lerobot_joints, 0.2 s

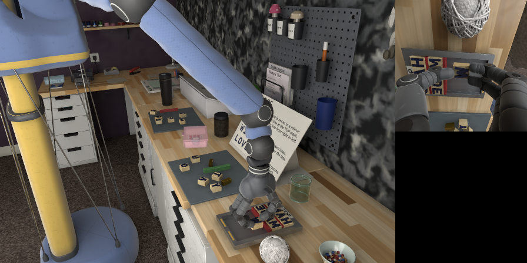R joints 67 78 -119 63 -40 17 -88, 455 -969 801, 0 0 -100, -99 14 0, 28, tips 0 -25 159, 15 25 160, -15 25 160. Torso joints 933. Base. Camera -36 -1573 1460, 41 82 -41, 89 -46 -4
{"j1.pos": 67.2, "j2.pos": 78.1, "j3.pos": -119.4, "j4.pos": 62.7, "j5.pos": -40.1, "j6.pos": 16.5, "j7.pos": -88.1, "grip.pos": 18, "thumb_x.pos": 0.0, "thumb_y.pos": -25.4, "thumb_z.pos": 159.2, "index_x.pos": 15.2, "index_y.pos": 24.9, "index_z.pos": 160.3, "middle_x.pos": -15.2, "middle_y.pos": 24.9, "middle_z.pos": 160.4, "t1.pos": 932.7, "forward.pos": 0.0, "left.pos": 0.0, "turn_left.pos": 0.0}

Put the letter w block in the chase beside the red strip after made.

{"j1.pos": 66.7, "j2.pos": 77.9, "j3.pos": -119.4, "j4.pos": 62.7, "j5.pos": -39.6, "j6.pos": 16.1, "j7.pos": -87.5, "grip.pos": 9, "thumb_x.pos": 0.0, "thumb_y.pos": -16.5, "thumb_z.pos": 155.1, "index_x.pos": 15.2, "index_y.pos": 18.0, "index_z.pos": 157.9, "middle_x.pos": -15.2, "middle_y.pos": 18.0, "middle_z.pos": 157.8, "t1.pos": 932.7, "forward.pos": 0.0, "left.pos": 0.0, "turn_left.pos": 0.0}
